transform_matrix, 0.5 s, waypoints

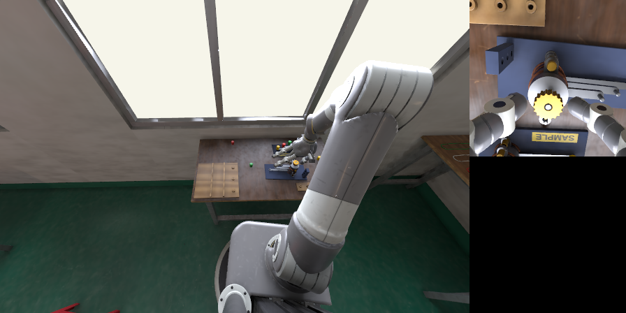R 542 -132 872, 0 0 -100, -11 99 0, 43, tips 0 -34 176, 30 124 157, 0 32 178, -30 125 157. Base. Camera 13 164 1596, 59 6 -81, 10 -100 0
matrix: -0.993 -0.114 0.000 0.542 -0.114 0.993 -0.004 -0.132 0.000 -0.004 -1.000 0.872; gripper: 0.043; thumb: 0.000 -0.034 0.176; index: 0.030 0.124 0.157; middle: 0.000 0.032 0.178; ring: -0.030 0.125 0.157
base: 0.000 0.000 0.000

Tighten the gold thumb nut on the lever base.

matrix: -0.994 -0.110 0.000 0.542 -0.110 0.994 -0.003 -0.132 0.000 -0.003 -1.000 0.872; gripper: 0.029; thumb: 0.000 -0.024 0.176; index: 0.030 0.125 0.157; middle: 0.000 0.027 0.178; ring: -0.030 0.126 0.157
